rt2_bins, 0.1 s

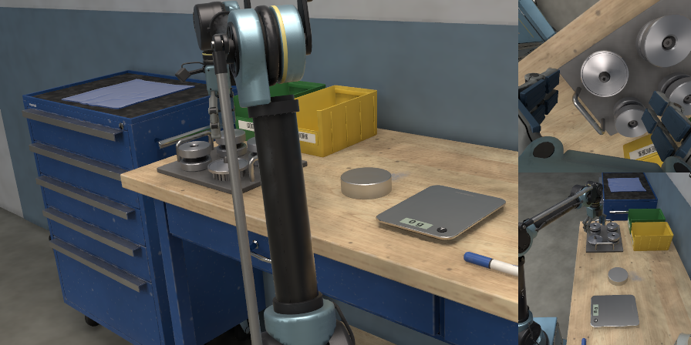R 616 562 127, -1 0 -100, 70 71 -1, 120. Camera -406 -653 570, 64 69 -33, 71 -70 -9

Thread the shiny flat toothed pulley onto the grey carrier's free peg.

0 128 128 129 128 128 128 1
